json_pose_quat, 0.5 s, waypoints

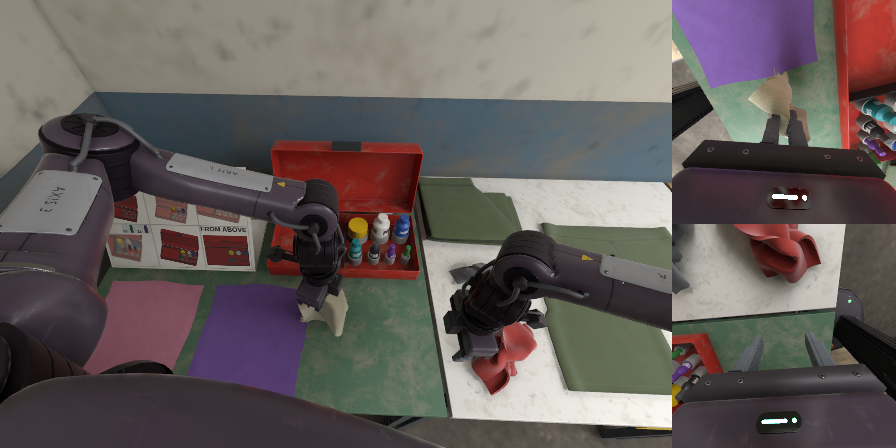R 381 -157 132, 0 0 -100, -97 -26 0, 60. L 379 134 141, -1 0 -100, 100 -9 -1, 11. Base. Head 17 52. Camera 128 22 758, 59 18 -79, 30 -96 0
{"right": {"position": [0.381, -0.157, 0.132], "rotation": [0.001, 0.794, -0.608, 0.001], "gripper": 0.060}, "left": {"position": [0.379, 0.134, 0.141], "rotation": [0.004, -0.739, -0.673, 0.001], "gripper": 0.011}, "base": [0.000, 0.000, 0.000], "head": [0.300, 0.902]}

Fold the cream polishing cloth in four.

{"left": {"position": [0.361, 0.120, 0.140], "rotation": [0.000, -0.718, -0.696, 0.001], "gripper": 0.006}, "head": [0.301, 0.902]}
